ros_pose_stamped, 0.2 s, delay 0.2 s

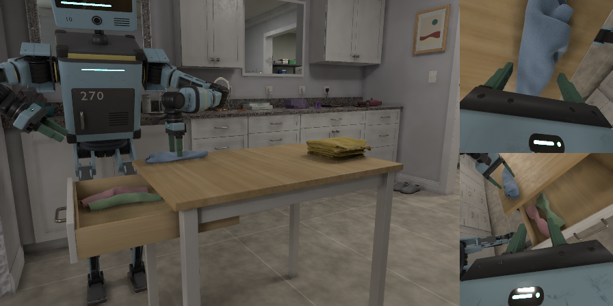R 493 -179 900, 6 80 -60, 93 -26 -26, 43. L 419 224 794, -2 1 -100, -100 0 2, 90. Base. Camera 1630 -150 1017, -87 45 -18, 46 89 -1
right_pose: {position: {x: 0.4931, y: -0.1785, z: 0.8996}, orientation: {x: -0.747, y: -0.493, z: -0.272, w: 0.354}}
right_gripper: {position: 0.0428}
left_pose: {position: {x: 0.4188, y: 0.2241, z: 0.7944}, orientation: {x: 0.707, y: -0.707, z: -0.008, w: 0.003}}
left_gripper: {position: 0.0900}
base: {forward: 0.0000, left: 0.0000, turn_left: 0.000}

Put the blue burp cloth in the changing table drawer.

right_pose: {position: {x: 0.5053, y: -0.2232, z: 0.8918}, orientation: {x: -0.760, y: -0.454, z: -0.276, w: 0.374}}
right_gripper: {position: 0.0423}
left_pose: {position: {x: 0.4186, y: 0.2219, z: 0.7784}, orientation: {x: 0.707, y: -0.707, z: -0.008, w: 0.003}}
left_gripper: {position: 0.0910}
base: {forward: 0.0000, left: 0.0002, turn_left: 0.000}
